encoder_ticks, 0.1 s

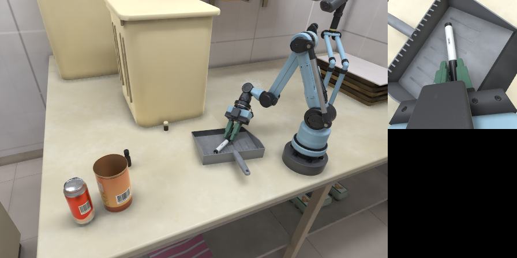R joints 27 31 162 43 102 -97, 296 10 34, 12 69 -72, 97 -24 -7, 19. Camera 148 846 664, 28 -76 -58, -93 -37 4
2355,2397,3896,2537,3206,949,19

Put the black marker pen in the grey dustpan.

2354,2412,3910,2536,3206,949,15
